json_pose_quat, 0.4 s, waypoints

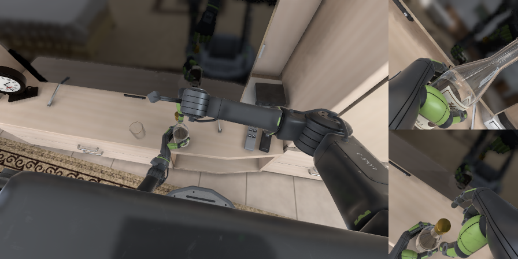R 436 125 275, -3 21 -98, 99 14 -1, 44, tips 12 7 124, 21 91 125, 8 42 64, -10 38 59, -21 38 54. L 442 125 87, 67 -74 0, -74 -67 -2, 56, tips 15 -12 124, 22 -83 125, 4 -83 125, -13 -84 121, -28 -87 109. Camera 85 12 810, 47 8 -88, 17 -98 0
{"right": {"position": [0.436, 0.125, 0.275], "rotation": [0.084, -0.654, -0.749, -0.070], "gripper": 0.044, "thumb": [0.012, 0.007, 0.124], "index": [0.021, 0.091, 0.125], "middle": [0.008, 0.042, 0.064], "ring": [-0.010, 0.038, 0.059], "little": [-0.021, 0.038, 0.054]}, "left": {"position": [0.442, 0.125, 0.087], "rotation": [0.282, 0.644, -0.295, 0.647], "gripper": 0.056, "thumb": [0.015, -0.012, 0.124], "index": [0.022, -0.083, 0.125], "middle": [0.004, -0.083, 0.125], "ring": [-0.013, -0.084, 0.121], "little": [-0.028, -0.087, 0.109]}}

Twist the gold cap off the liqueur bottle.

{"right": {"position": [0.435, 0.132, 0.275], "rotation": [0.014, -0.740, -0.672, -0.013], "thumb": [0.013, 0.008, 0.124], "index": [0.022, 0.091, 0.125], "little": [-0.020, 0.038, 0.055]}, "left": {"position": [0.442, 0.126, 0.087], "rotation": [0.281, 0.645, -0.296, 0.646], "gripper": 0.042, "thumb": [0.020, -0.066, 0.104], "index": [0.021, -0.051, 0.118], "middle": [0.005, -0.066, 0.121], "ring": [-0.012, -0.076, 0.120], "little": [-0.028, -0.083, 0.110]}}
